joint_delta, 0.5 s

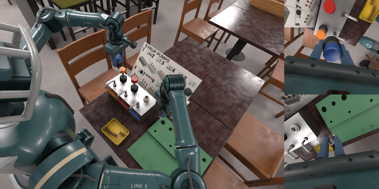R joints 96 54 -80 104 -83 104 -113, 444 -252 253, -1 0 -100, -27 -96 1, 16. L joints 110 24 -91 85 -72 98 161, 478 84 305, 0 0 -100, -99 -14 0, 44. Torso joints 340. Base. Camera 122 -376 850, 45 35 -82, 69 -72 7

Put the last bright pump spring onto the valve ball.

R511245493293475494546493 L500500500500500500500490 B500500500
